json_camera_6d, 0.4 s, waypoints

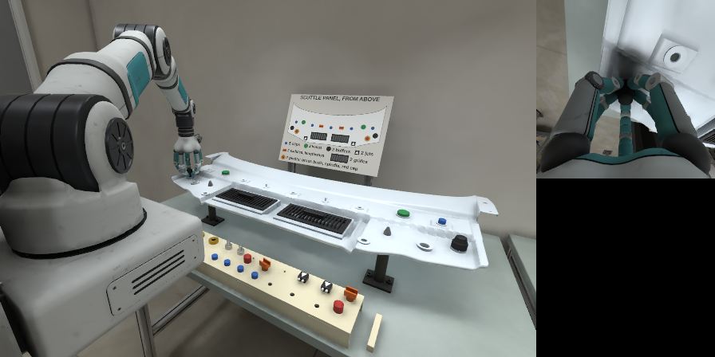R -319 -25 1048, -1 95 33, 37 31 -88, 23, tips 0 -19 146, 18 -6 146, 11 16 146, -12 16 146, -19 -6 146. Base. Camera 485, 1 -95 -33
{"arm": {"position": [-0.319, -0.025, 1.048], "rotation": [0.929, -0.109, 0.352, 0.369, 0.308, -0.877], "gripper": 0.023, "thumb": [0.000, -0.019, 0.146], "index": [0.018, -0.006, 0.146], "middle": [0.011, 0.016, 0.146], "ring": [-0.012, 0.016, 0.146], "little": [-0.019, -0.006, 0.146]}, "base": [0.000, 0.000, 0.000]}

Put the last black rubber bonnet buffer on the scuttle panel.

{"arm": {"position": [-0.319, -0.025, 1.047], "rotation": [0.928, -0.110, 0.355, 0.371, 0.306, -0.877], "gripper": 0.026, "thumb": [0.000, -0.021, 0.145], "index": [0.019, -0.006, 0.146], "middle": [0.012, 0.017, 0.146], "ring": [-0.013, 0.017, 0.146], "little": [-0.020, -0.007, 0.146]}, "base": [0.000, 0.000, 0.000]}
